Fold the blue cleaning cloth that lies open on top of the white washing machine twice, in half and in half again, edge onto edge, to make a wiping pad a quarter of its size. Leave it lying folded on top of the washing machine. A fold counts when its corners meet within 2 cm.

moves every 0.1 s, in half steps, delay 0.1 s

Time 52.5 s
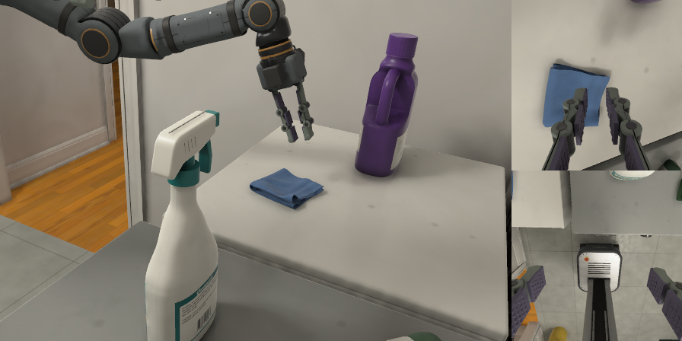C526 R461514391500600500457500410106e382478392 L522573462533594490585466460035e426541485

L437452543511500526538
L452462532508500521500
L470476519
hold
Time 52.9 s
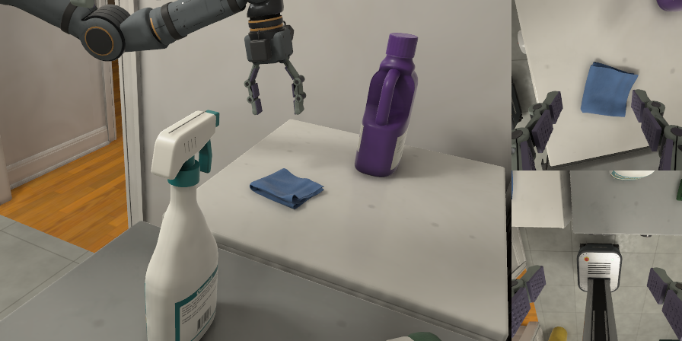C526 R461514391500600500457500410106e382478392 L513567468521598496588479458080e427540487

hold
hold
hold
hold
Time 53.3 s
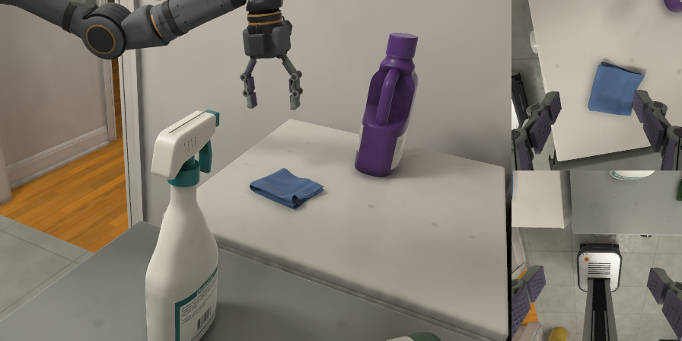C526 R461514391500600500457500410106e382478392 L512565469518598497589482458080e427540487

hold
hold
hold
hold
